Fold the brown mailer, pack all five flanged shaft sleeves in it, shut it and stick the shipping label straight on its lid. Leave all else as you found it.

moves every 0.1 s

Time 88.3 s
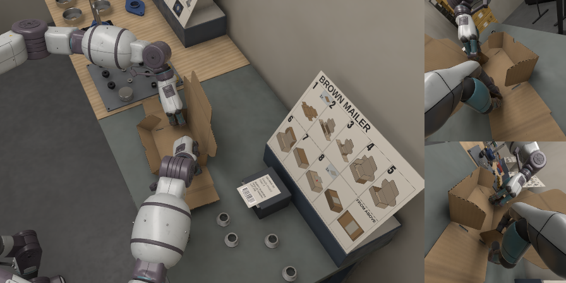C554 R487791439541588523477486596011t524536633i526581635m508554594e446758295 L466796489512599504462501592000t522454653i531439654m506434654e345740532

R504488502
R503474500500501501500t500496500i500504500m500501502
R502463497500504503500t500492500i499507500m500500498
R501467493501508506500t500489500i499510500
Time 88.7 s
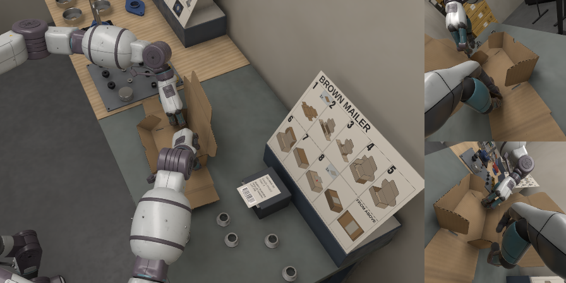C554 R487778438539589522482484597020t524531633i525586635m508556597e448754295 L466796489512599504462501592000t522454653i531439654m506434654e345740533

R501481489501511509500t499489504i498511504m500499497
R501494486501513511500t496489510i497511509m500499497
R502497486501514512500t496490515i497509513
R501498486501514512500t498491515i498506514
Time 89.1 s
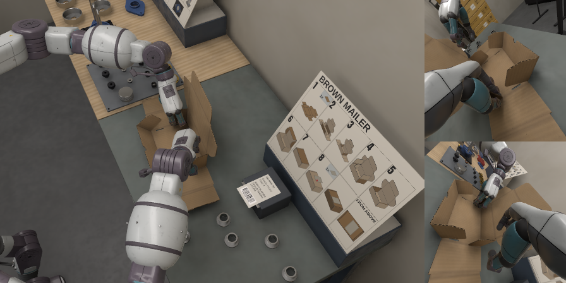C554 R486774431528594517505481598040t520517646i522600647m508555594e447752290 L466796489512599504462501592000t522454653i531439654m506434654e345740533

R501498486501514511500t502491510i499510510e497496487
R501498486501513511500t502488505
R501498486501513511500t503488501i500512501
R502498486501514511500t501489500i500510500
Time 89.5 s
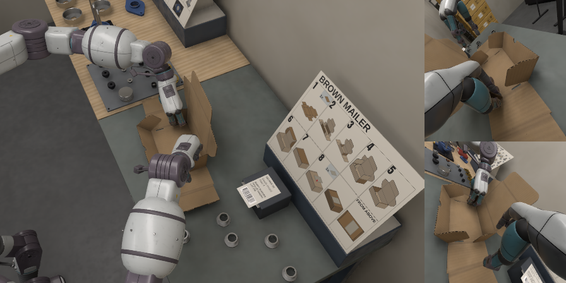C554 R485772424516598515528481594060t523503653i521612655m508555594e445751285 L466796489512599504462501592000t522454653i531439654m506434654e345740533

R501498486501514511500t501493500i500508500
R501498486501514511500t498496500
R502498486501514511500
R501498486501513511500
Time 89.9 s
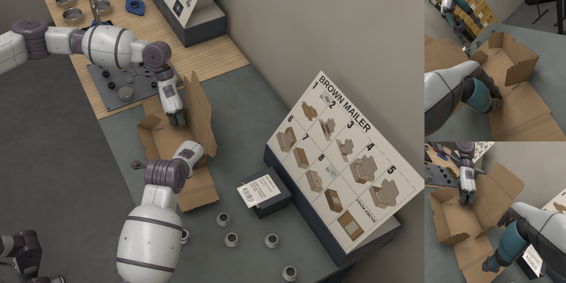C554 R483770417503599516550485585069t522497653i521618655m508555594e443751280 L466796489512599504462501592000t522454653i531439654m506434654e345740533

R501498485501513511500
R502498484501514511500
R501499484501514511500
R501503483503513511500
